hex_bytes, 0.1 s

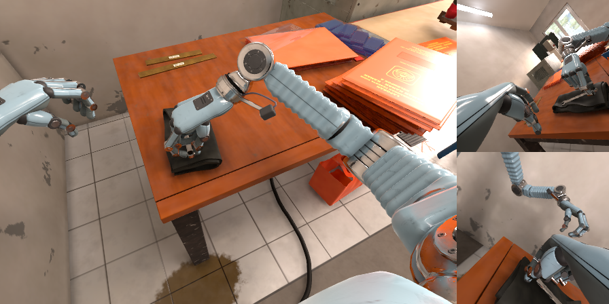R -91 421 333, 0 100 0, -94 0 -34, 0, tips 18 74 127, 17 102 127, 6 62 80, -10 65 58, -22 62 51. L -304 326 334, 17 94 29, -47 34 -82, 29, tips 16 -66 127, 25 -112 128, 6 -112 127, -11 -113 122, -27 -115 106. Camera 476, 0 79 62, 100 0 0

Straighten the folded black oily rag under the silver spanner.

7ED7F3849800800800FFE800800800800800800800800800800800800800800800800800800800800800BB7800800800800800800800800800800800800800800800
